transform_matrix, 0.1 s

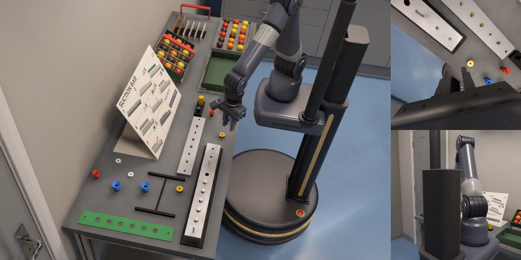R 270 323 128, 1 0 -100, 83 -56 0, 29. Base. Camera 229 1459 1213, 11 -70 -71, -98 -20 5
matrix: 0.563 0.826 0.005 0.270 0.826 -0.563 0.003 0.323 0.005 0.003 -1.000 0.128; gripper: 0.029
base: 0.000 0.000 0.000

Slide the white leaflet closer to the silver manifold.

matrix: 0.563 0.826 0.005 0.271 0.826 -0.563 0.001 0.323 0.004 0.004 -1.000 0.128
base: 0.001 -0.037 0.002
